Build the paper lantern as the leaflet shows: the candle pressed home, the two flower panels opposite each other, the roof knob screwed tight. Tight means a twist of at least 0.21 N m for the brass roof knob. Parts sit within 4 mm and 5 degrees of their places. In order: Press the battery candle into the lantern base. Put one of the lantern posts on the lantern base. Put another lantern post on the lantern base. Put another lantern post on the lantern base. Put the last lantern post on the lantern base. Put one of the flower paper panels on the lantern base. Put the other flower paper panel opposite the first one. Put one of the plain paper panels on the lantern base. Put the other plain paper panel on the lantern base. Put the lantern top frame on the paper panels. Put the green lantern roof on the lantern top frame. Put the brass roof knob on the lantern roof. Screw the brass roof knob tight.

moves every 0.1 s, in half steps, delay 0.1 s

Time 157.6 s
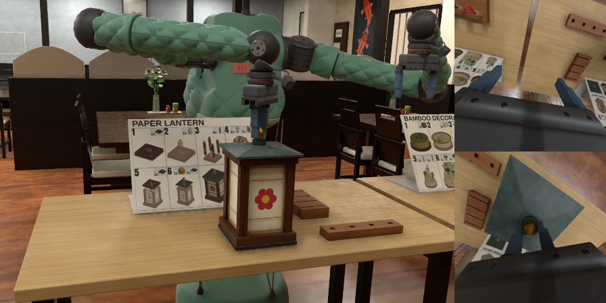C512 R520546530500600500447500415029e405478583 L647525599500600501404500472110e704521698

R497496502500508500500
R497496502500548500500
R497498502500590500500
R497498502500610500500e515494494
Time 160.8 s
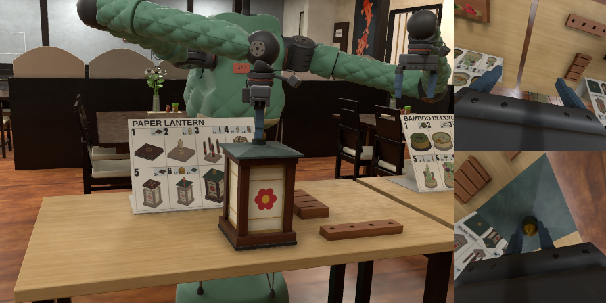C512 R520546530500600499488500401029e407464584 L647525599500600501404500472110e704521698

hold
hold
R498498501500500500515
R498498501500500500510
hold
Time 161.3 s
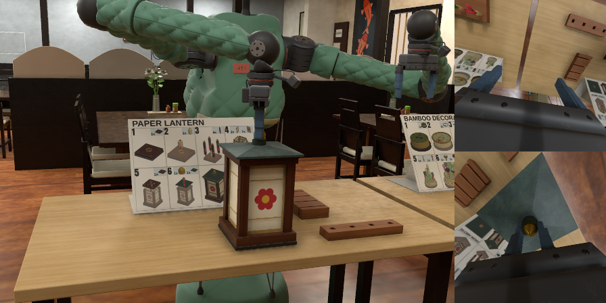C512 R520546530500600499486500401037e407464584 L647525599500600501404500472110e704521698

hold
R497498502500492500500
R497498502500454500500e514508492
R497496502500412500500
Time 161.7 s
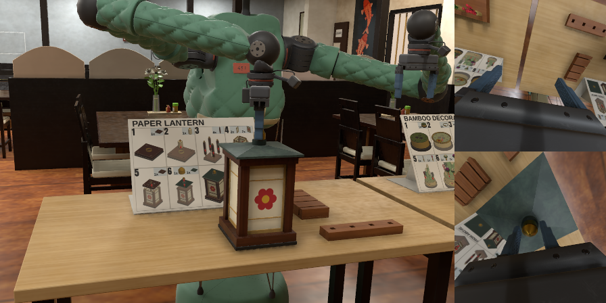C512 R520547530500600500492500400039e407464584 L647525598500600501404500472110e704521698

R497496502500392500500
R497498502500384500500e508524491
R498500501502384499500
R498498501500386500500e511518492
